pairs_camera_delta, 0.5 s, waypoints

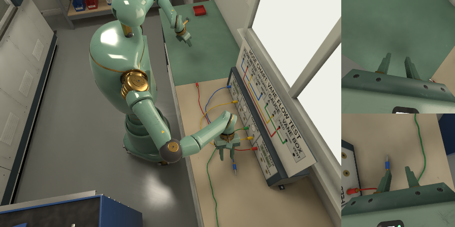R 275 213 932, 13 88 46, -99 16 -1, 38. L 119 -482 1299, 42 28 86, 54 68 -49, 38. Base. Camera 1813, -8 -54 -84

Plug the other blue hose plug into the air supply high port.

R: position x=+36 y=+33 z=+0 rotation rx=+0.7 ry=+6.2 rz=+9.6 | L: position x=+0 y=+0 z=+0 | base forward=+0 left=+0 turn_left=+0.0
